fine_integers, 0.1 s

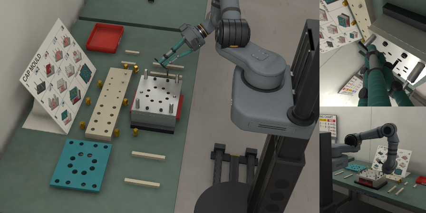R 449 -239 148, 70 50 -51, -34 -39 -85, 11. Base. Camera 275 1214 1304, 9 -71 -70, -99 -16 4
44919,-23859,14803,-19916,8746,-6296,1148,0,0,0

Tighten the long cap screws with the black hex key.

46363,-25550,14647,-21445,6180,-6991,0,-3,-14,-1
